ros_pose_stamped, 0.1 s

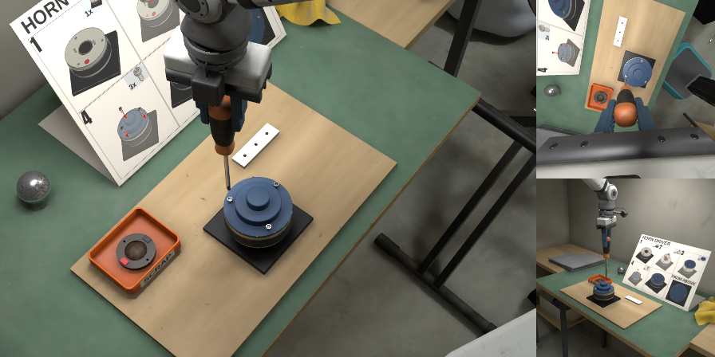R 520 291 280, 0 0 -100, -69 -72 0, 29. Camera 0 494 1014, 48 -24 -84, -45 -89 1
pose: {position: {x: 0.5198, y: 0.2909, z: 0.2799}, orientation: {x: 0.927, y: -0.375, z: 0.003, w: 0.001}}
gripper: {position: 0.0289}

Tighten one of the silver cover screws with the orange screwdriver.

pose: {position: {x: 0.5199, y: 0.2906, z: 0.2805}, orientation: {x: 0.927, y: -0.375, z: 0.002, w: 0.001}}
gripper: {position: 0.0000}
